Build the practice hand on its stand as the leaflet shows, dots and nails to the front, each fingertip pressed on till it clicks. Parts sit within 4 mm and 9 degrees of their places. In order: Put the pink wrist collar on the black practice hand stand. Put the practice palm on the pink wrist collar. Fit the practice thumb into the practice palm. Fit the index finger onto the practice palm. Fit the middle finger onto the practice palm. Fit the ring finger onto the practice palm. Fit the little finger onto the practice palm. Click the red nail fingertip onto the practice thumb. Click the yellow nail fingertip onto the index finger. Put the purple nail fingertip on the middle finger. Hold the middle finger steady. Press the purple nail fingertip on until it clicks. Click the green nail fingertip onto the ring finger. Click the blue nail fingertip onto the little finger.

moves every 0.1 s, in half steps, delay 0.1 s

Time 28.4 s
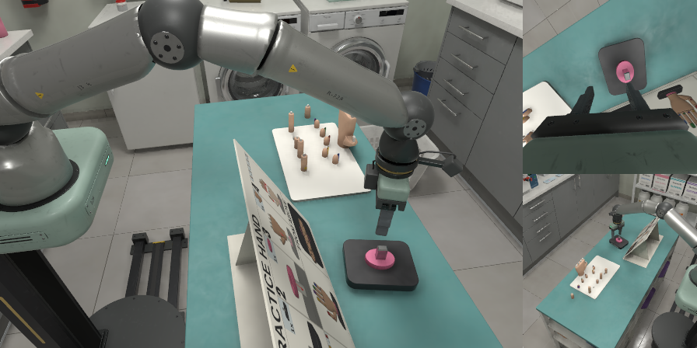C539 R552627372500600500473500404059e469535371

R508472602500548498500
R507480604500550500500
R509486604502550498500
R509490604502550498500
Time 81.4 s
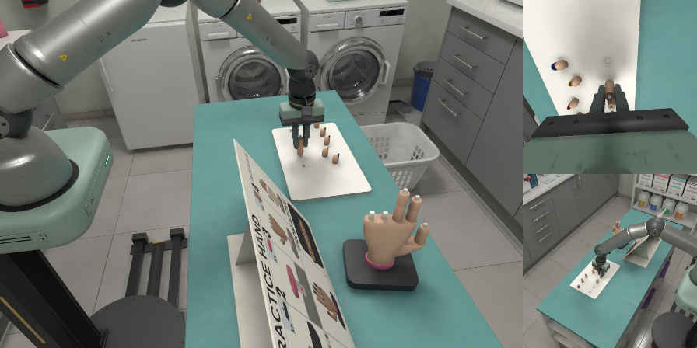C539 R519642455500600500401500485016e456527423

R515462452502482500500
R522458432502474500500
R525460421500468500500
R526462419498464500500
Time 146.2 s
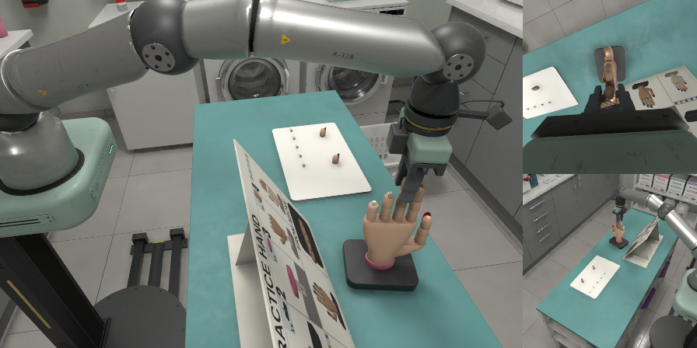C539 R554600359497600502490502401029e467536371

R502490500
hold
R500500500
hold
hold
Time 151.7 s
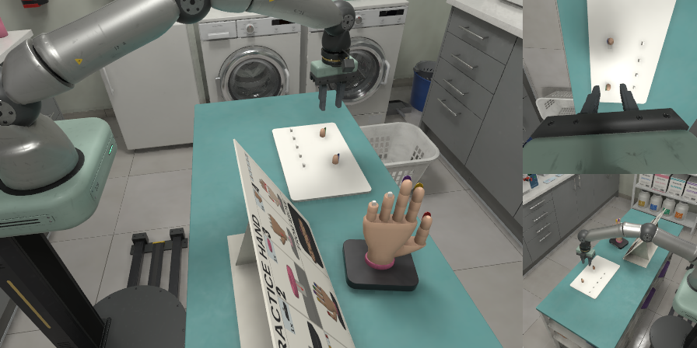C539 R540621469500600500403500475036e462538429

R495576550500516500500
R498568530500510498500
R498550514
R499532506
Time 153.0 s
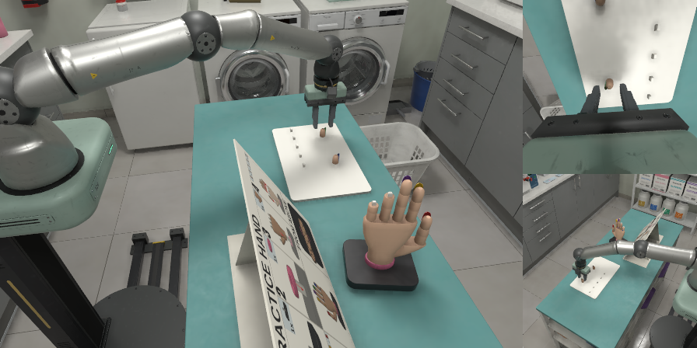C539 R538644481501600500401501487036e463559438

R502528500
R500520500
R500510500
R500506500
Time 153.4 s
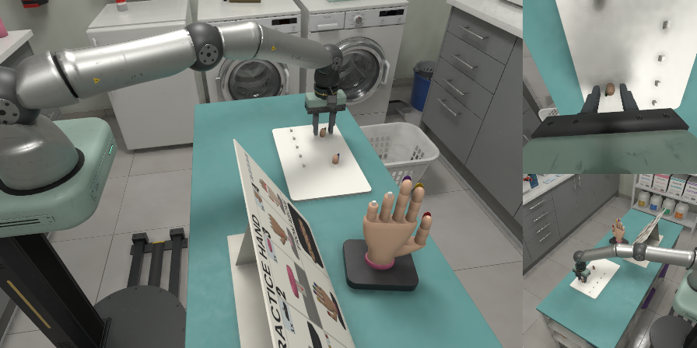C539 R539650481501600500401501487036e463564438

hold
hold
R500500500500500500464
hold
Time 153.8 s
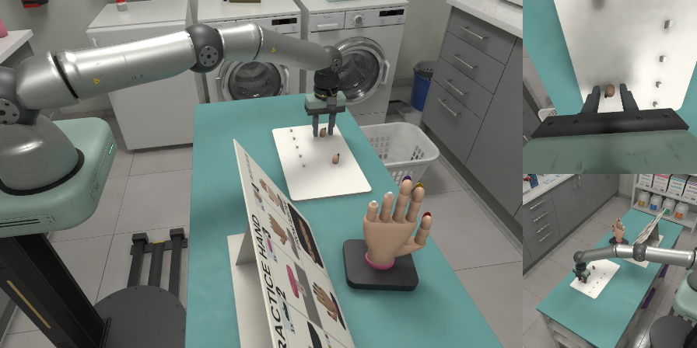C539 R539650481501600500401501487036e463565438

hold
hold
R500498500
R500490500
R500480500
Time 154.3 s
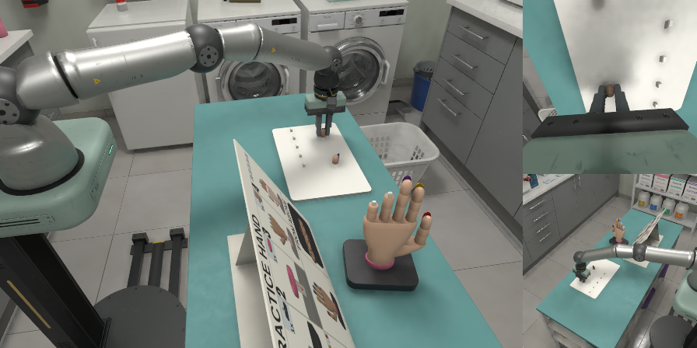C539 R539650481501600500401501487016e463565438

R501462496
R501444490500498500500
R501428476500492500500
R504420460500486502500
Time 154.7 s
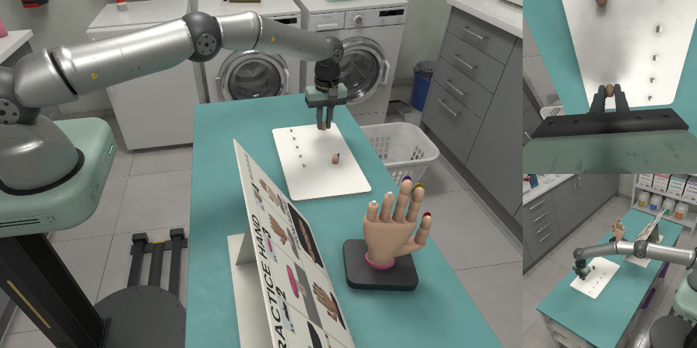C539 R539642480501600500401501487016e463557437

R504420440500480502500e502416454
R504430426500476500500e500416445
R506440416500474500500
R506448412500470502500
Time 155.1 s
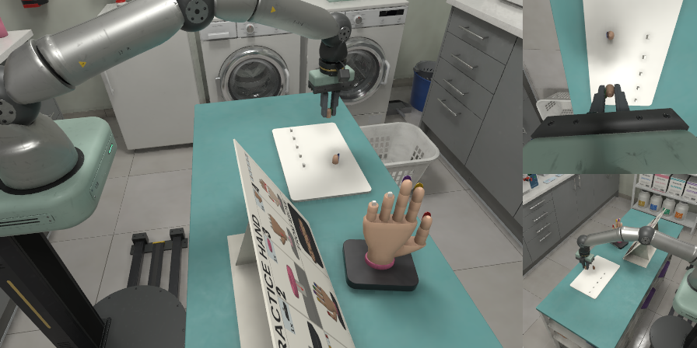C539 R540625467501600500404501472016e463538428

R507456406500468502500
R508462402500468500500
R510466402500468500500
R510466402500468502500
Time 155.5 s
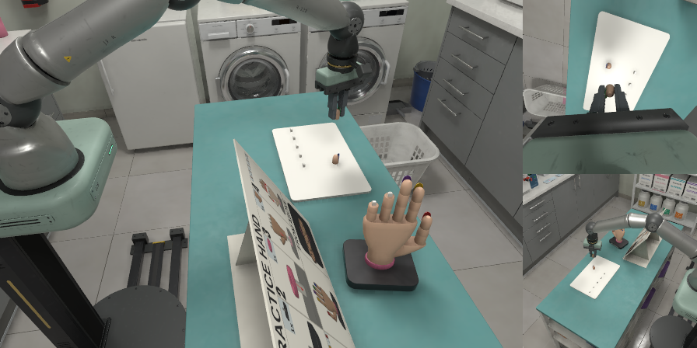C539 R541615446501600500413501450016e462526415

R510466402498468502500
R508466404500468500500
R507466406500468500500
R508466404500468500500
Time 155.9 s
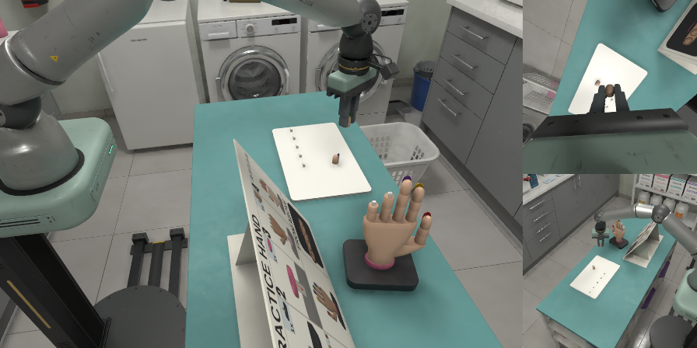C539 R543607425500600500429500430016e461519402

R508466404500468500500e495486439
R508464402500468500500
R508464400500470500500
R508466404500468502500
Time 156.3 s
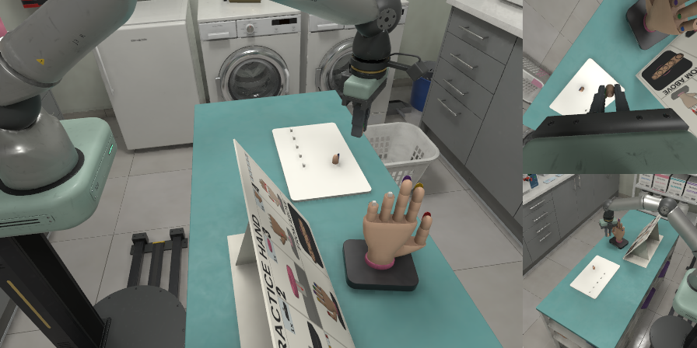C539 R545599403500600501448501414016e459516389

R508468404500468500500
R508470404500468500500
R508474402498468500500
R510484404498468500500
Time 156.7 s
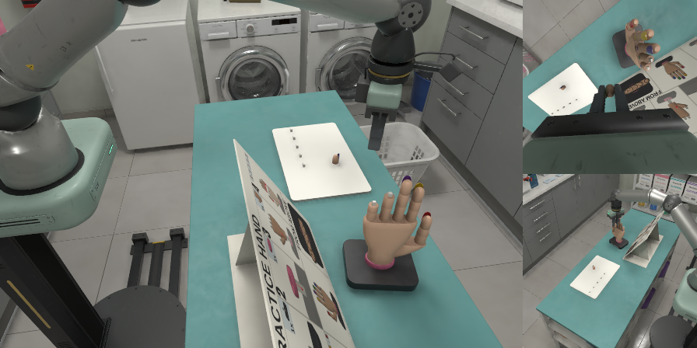C539 R547592381500600501471501404016e458516378

R508498416500472500500
R507514436500480500500
R505526464500488500500
R502532484500494500500
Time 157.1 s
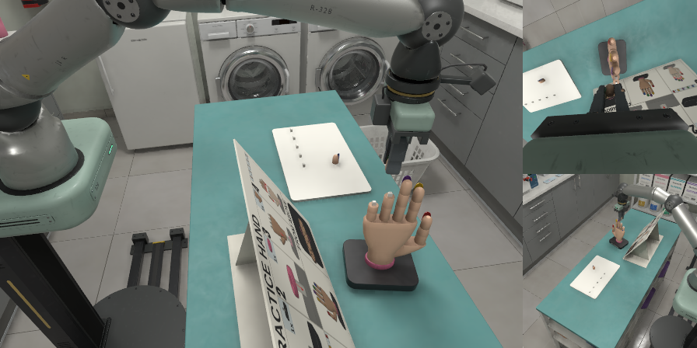C539 R548591362500600501492501400016e459521370

R501524494
R500514498
hold
hold
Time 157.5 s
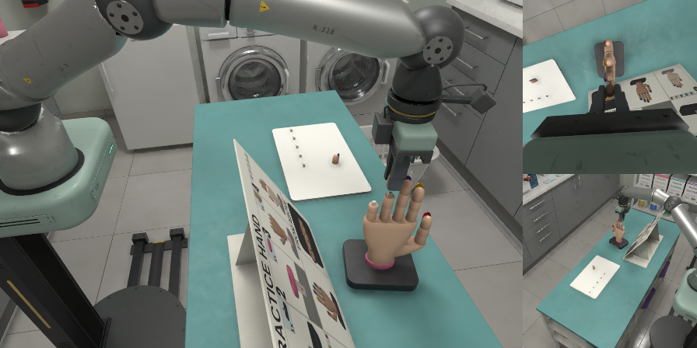C539 R549596360500600501494501400016e460523369

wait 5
R500506500500502500500
R502512498500506500500
R502512498
R500508500
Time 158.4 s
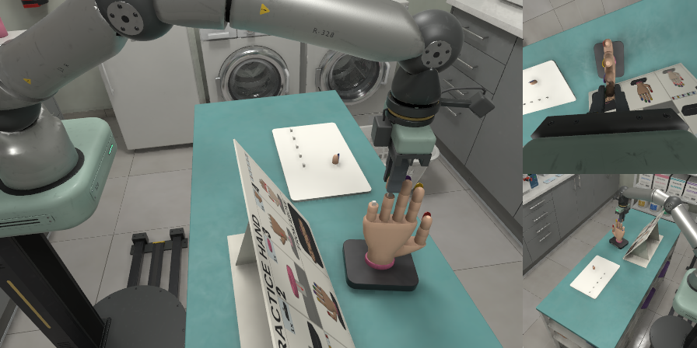C539 R549598360500600501492501400016e461524369

R500506500
R500506500
R500506500
R500506500
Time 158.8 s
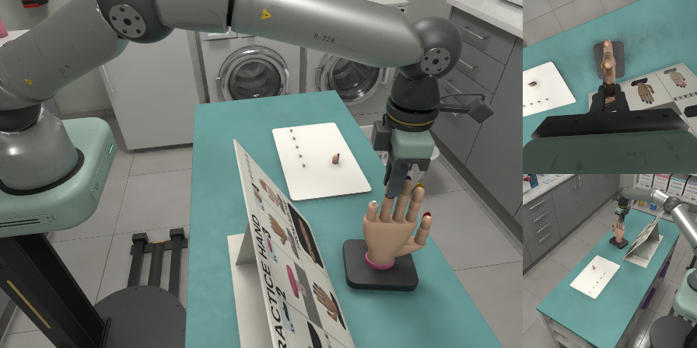C539 R549600360500600501492501400016e461524369

R500510500
R500512500
R498518500
R500522500
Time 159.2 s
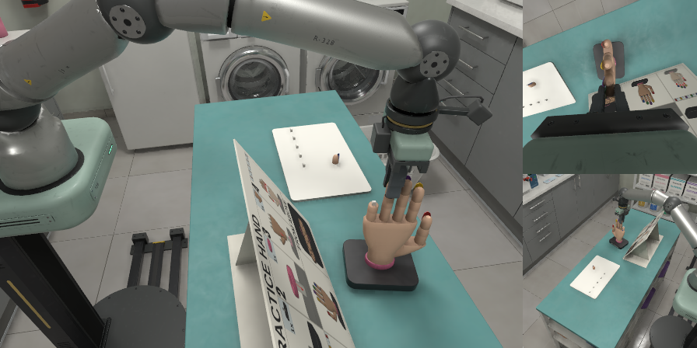C539 R549600360500600501492501400016e461525369

R500522498
R500520500
R500520500
hold
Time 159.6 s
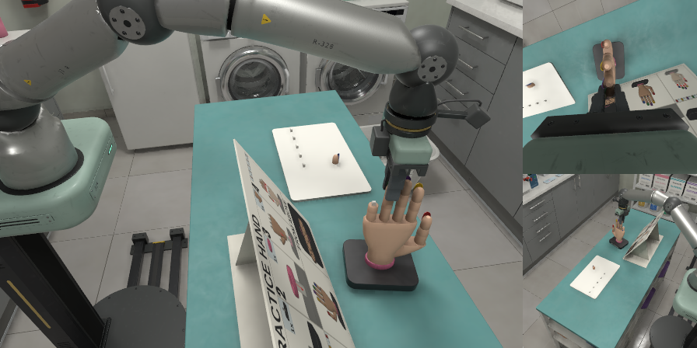C539 R549602360501600501492501400016e461525368

hold
R500512500
R500506500500500502520
R500504500
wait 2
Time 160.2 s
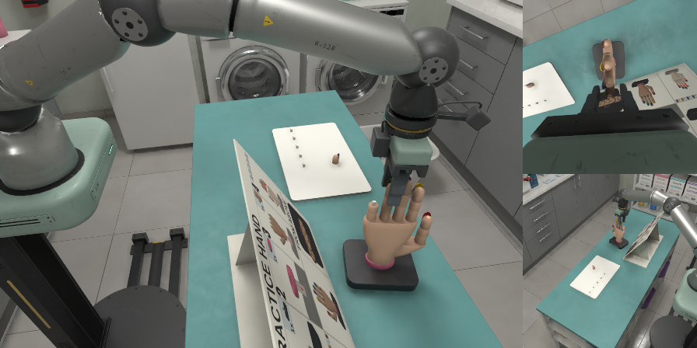C539 R549602360500600500492500400036e461525369

R500496500
R500486500
R500472500
R501458504500502500500
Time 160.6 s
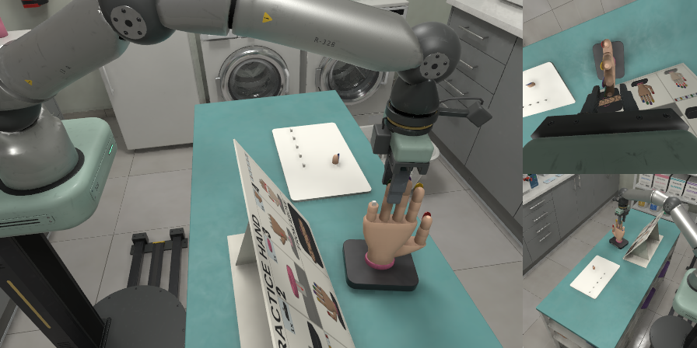C539 R549600360500600500491500400036e461525369

R501450510500504500500
R499456524500510500500
R496472540500518500500
R496490560500528500500e493480523
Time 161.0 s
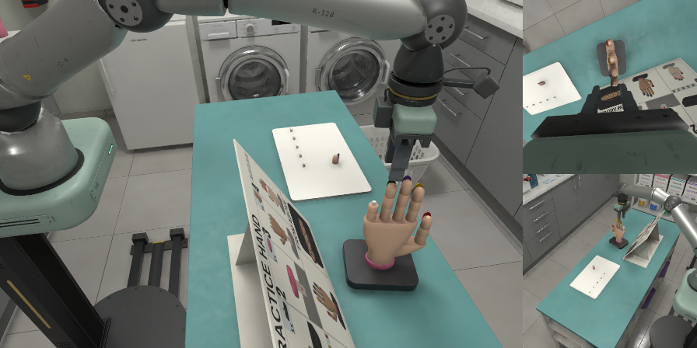C539 R549590364500600500485500401036e460522371

R494504574500532500500
R493514578500534500500
R495518580500536500500
R495522580500536500500
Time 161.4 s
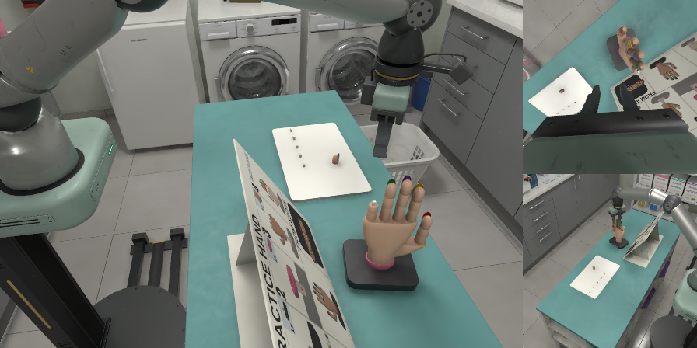C539 R547592380500600500461500408036e459517378

R493524580500534500500
R493526578500534500500
R495528576500534500500
R495532578500536500500
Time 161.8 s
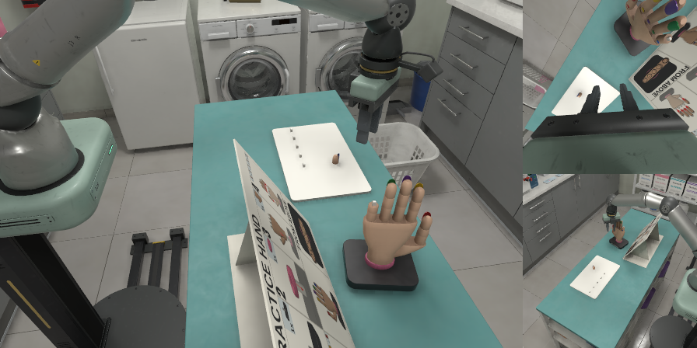C539 R546597398500600500438500422036e459516387

R495534578500536500500
R495536580500534500500
R495538580500534500500
R495542580500534498500
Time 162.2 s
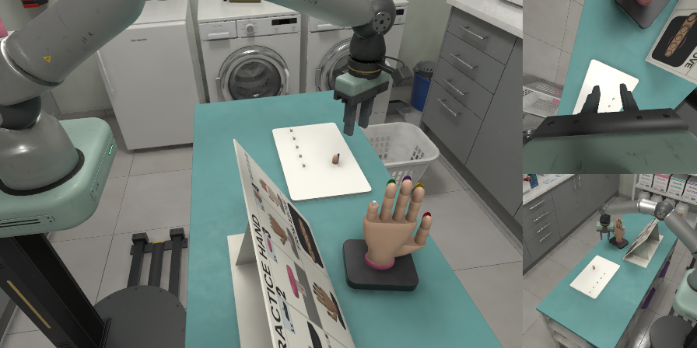C539 R545605416500600500419500442036e461518398

R495546578500534498500
R495554578502536500500
R495562576500534500500e512540542
R494572572500530500500
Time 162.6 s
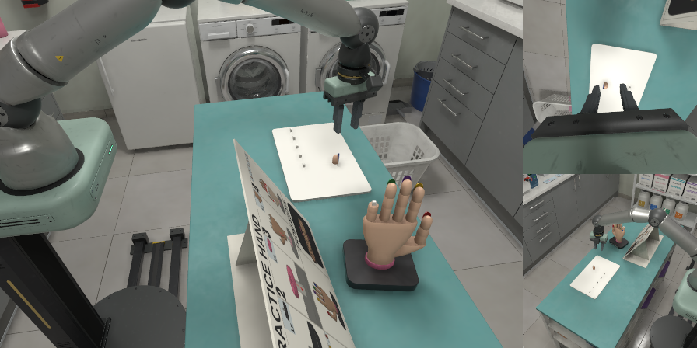C539 R544616433500600500406500466036e463524409

R495578562500528500500
R498578544500520498500
R498574528500512498500
R500558514500506500500
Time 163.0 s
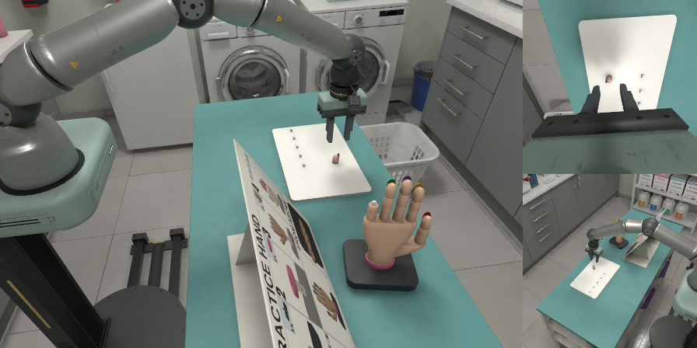C539 R543633445500600500401500484036e465535417

R501542506500502500500
R500522500
R498512500
R500504500
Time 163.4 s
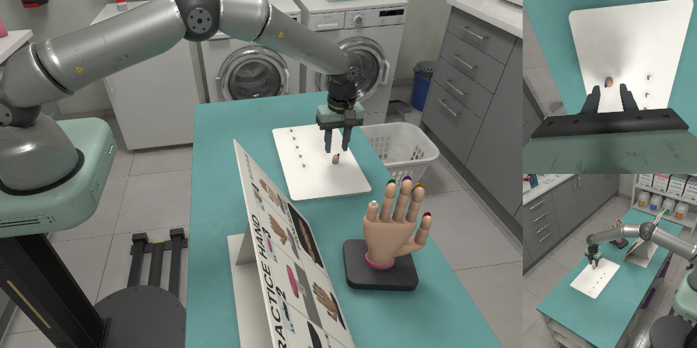C539 R543641447500600499401500486036e467542419

hold
hold
hold
R502508498500502500500
R502518498
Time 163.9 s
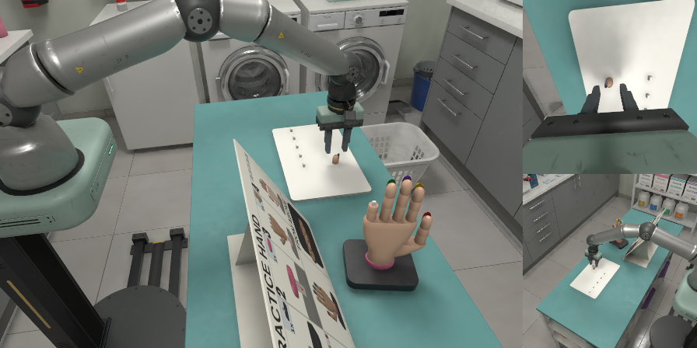C539 R543642447500600500401500486036e467542420

R502530498
R502534500
R502528500
R500518500
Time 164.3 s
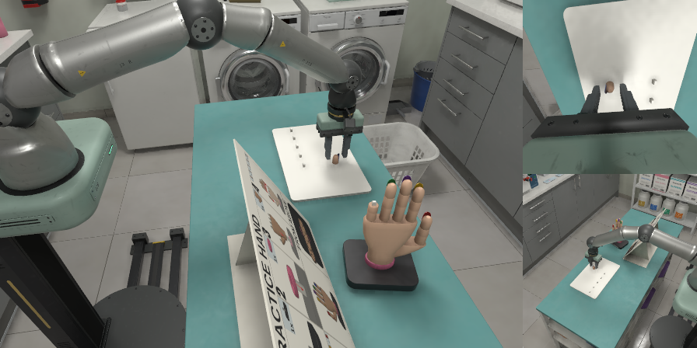C539 R543647446500600499401500486036e468546420

R500510500
R500506500
hold
hold
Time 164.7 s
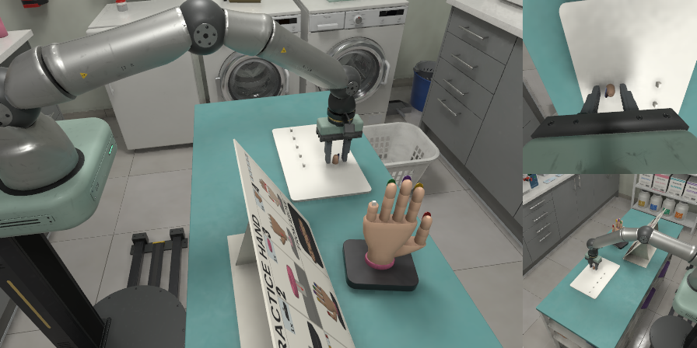C539 R544650446500600500401500486036e469548420

R500500500500502500464
hold
hold
hold
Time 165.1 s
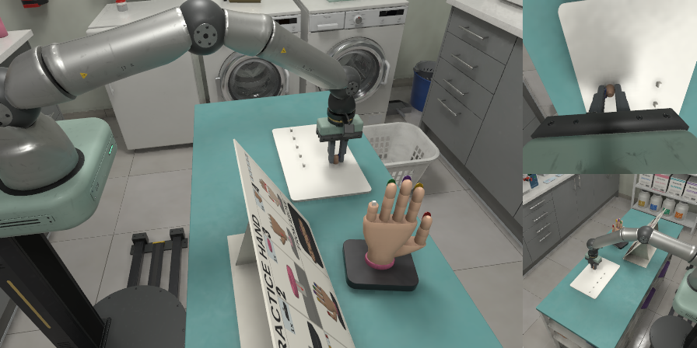C539 R544650446500600500401500487016e469548420

R500498500
R500490500
R500478498
R499458492500496500500
R499440482502490500500
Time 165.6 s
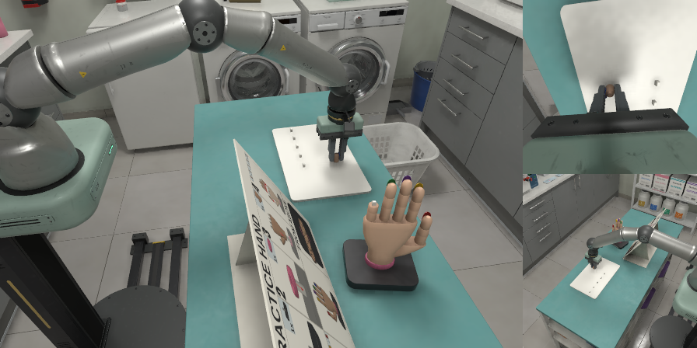C539 R544648446500600500401500487016e468547420

R499424464502482500500
R500418443500474500500
R498420431500468500500
R497428425500464502500
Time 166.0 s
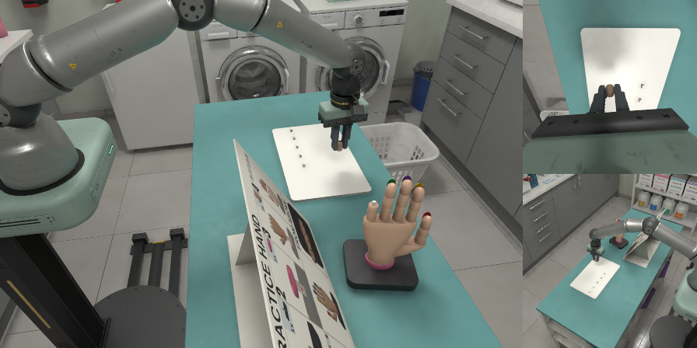C539 R543632438501600500403501474016e466533414

R499436421500464502500
R501442419500464500500e488462440
R500446417498464500500e488466440
R500448417498462500500e487470448
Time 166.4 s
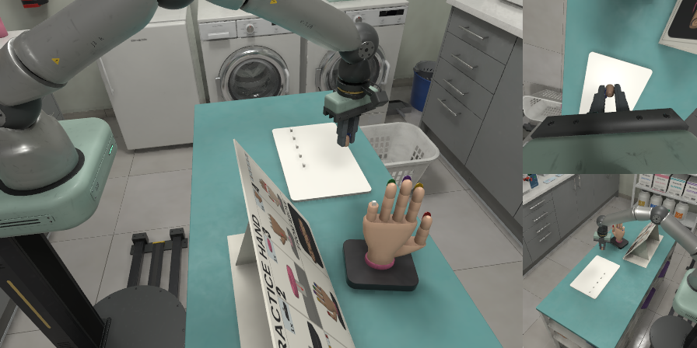C539 R543617421501600501415501448016e462522401

R499452421500462502500e487474452
R501454421500464502500
R501456419500464500500
R501456421500462500500
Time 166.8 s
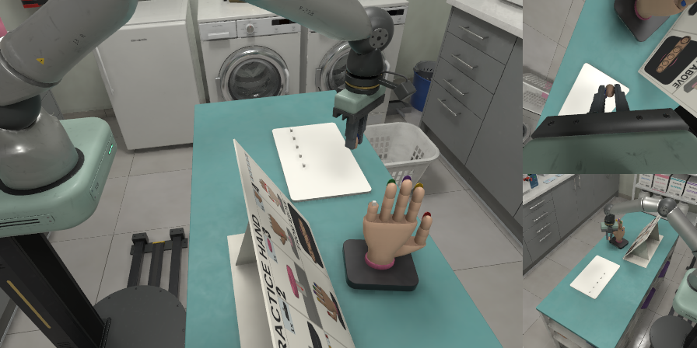C539 R543606403500600500433500426016e459516390

R499458421500462500500
R499458421500464500500
R500462417500464502500
R501468419500464502500
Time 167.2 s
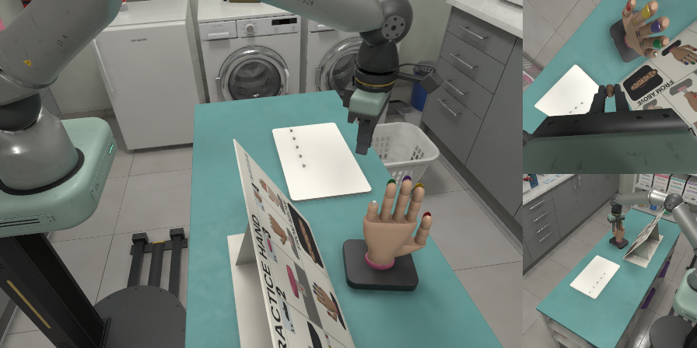C539 R543597385501600500457501410016e456513380

R501480421500464500500
R500490425500464500500
R500512441500472500500
R500530458500480500500
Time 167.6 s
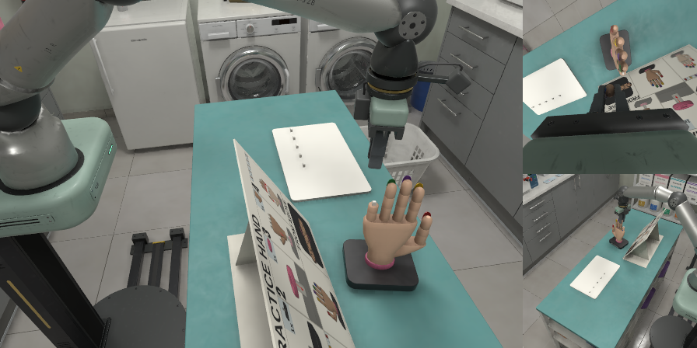C539 R543592367500600501484501401016e455514371

R499542476498488500500
R500544488
R501532496
R500516498
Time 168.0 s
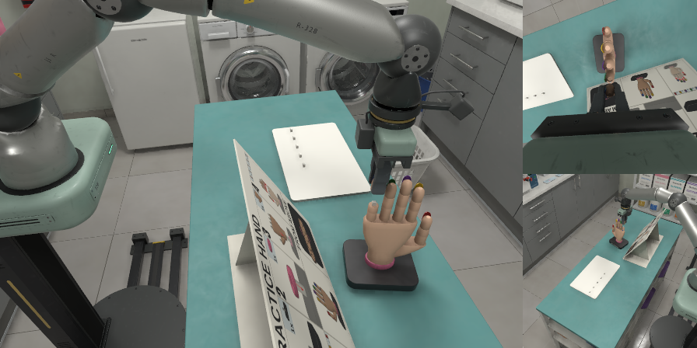C539 R543600361500600500494500400016e456518367

hold
hold
hold
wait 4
R500506500502502498500
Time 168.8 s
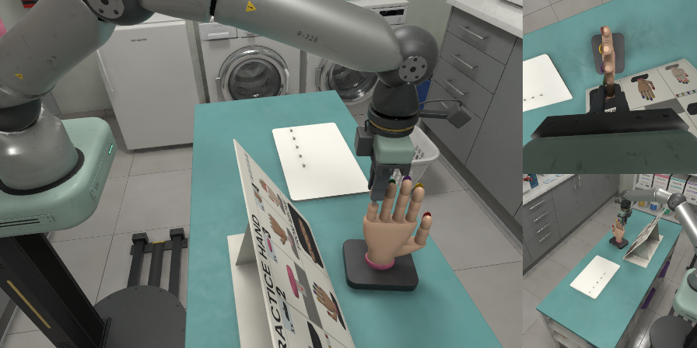C539 R543602360500600500494500400016e457518367

R502512500
R502512498500502500500
R502510500
R500508500
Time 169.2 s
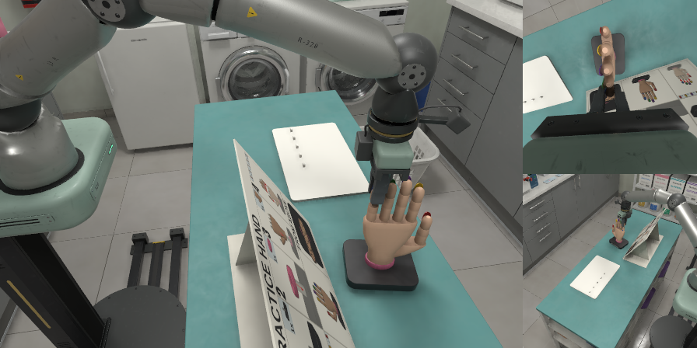C539 R543604360500600501492501400016e457519367

R500506500
R500506500
R500506500
R500508500e499504492
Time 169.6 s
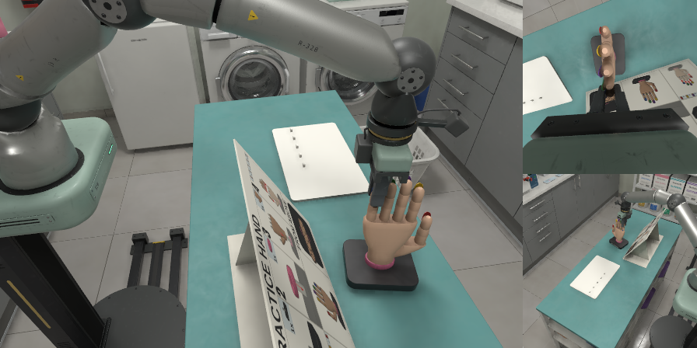C539 R543605360500600500492500400016e457519367

R500512500
R500518500
R500522502
R500522502
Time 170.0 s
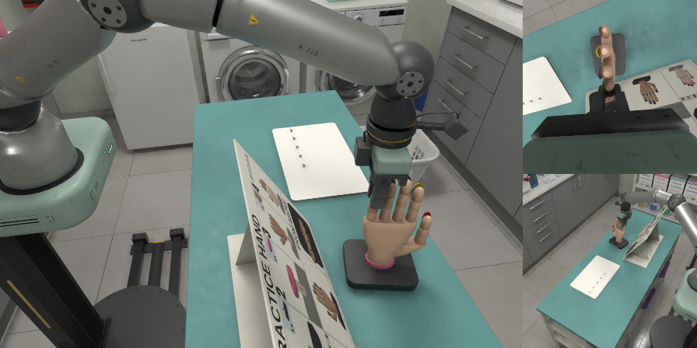C539 R543607360501600500492500400016e458520366

R500520502
hold
hold
R500512500
R500504500500500500520
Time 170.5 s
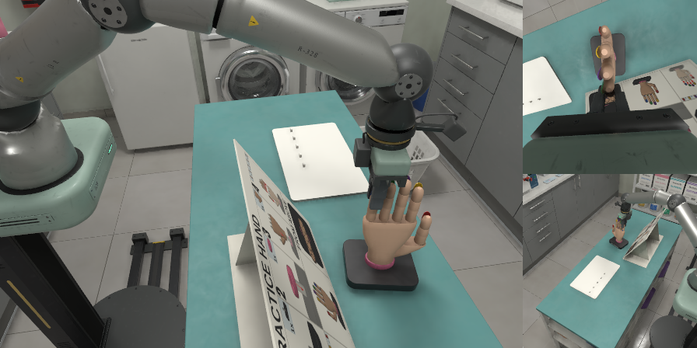C539 R543607360501600500492500400016e458520366

hold
R500502502
hold
R502496500
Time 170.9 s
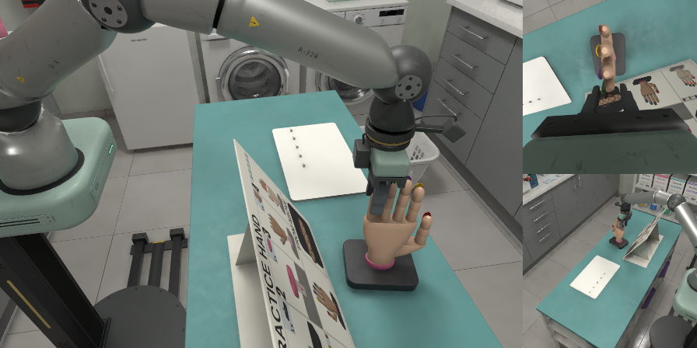C539 R543608360501600500492500400036e457520366

R502488500
R500476500502500500524
R494462501
R486456502500500500500
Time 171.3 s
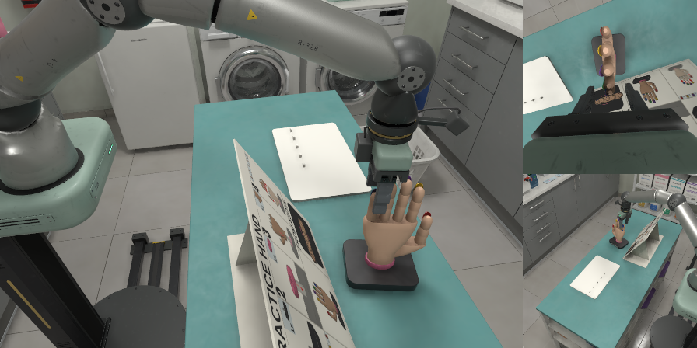C539 R543604360501600501492501400060e457519366

R465450507
R444448510
R428446512
R421448513
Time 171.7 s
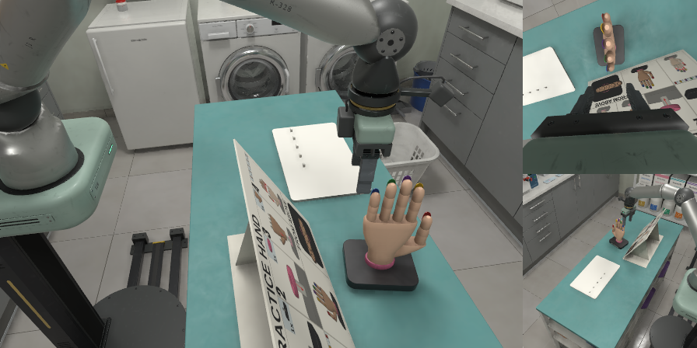C539 R534592362501600501492501400060e449508367

R432456513
R446466511
R467480507
R483490504
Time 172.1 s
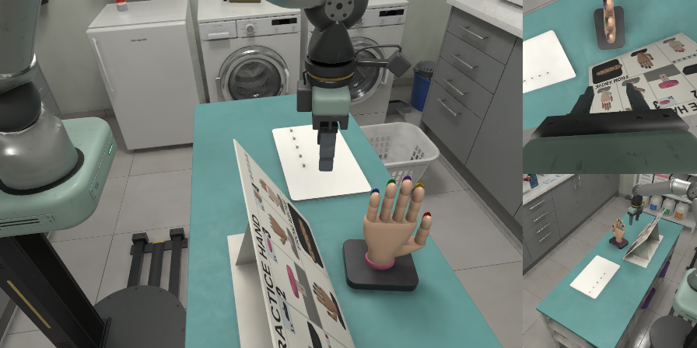C539 R520584365501600501492501400060e436494369

hold
hold
R500500500
hold
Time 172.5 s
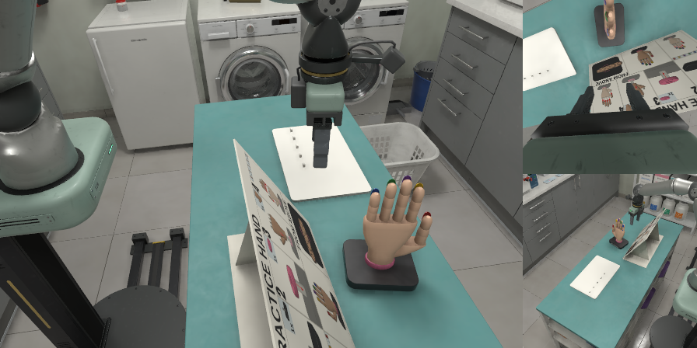C539 R519583365501600501492501400060e434493369

hold
hold
hold
hold
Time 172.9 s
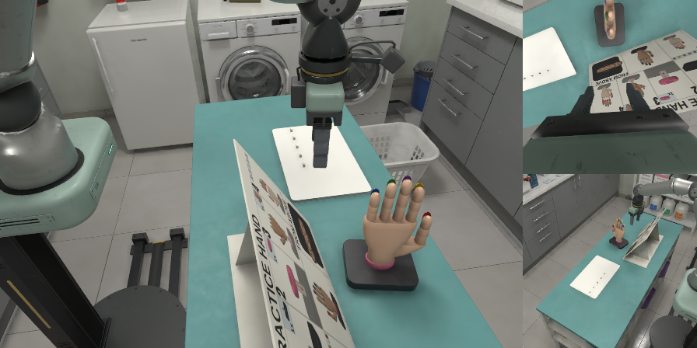C539 R519583365501600501492501400060e434493369

hold
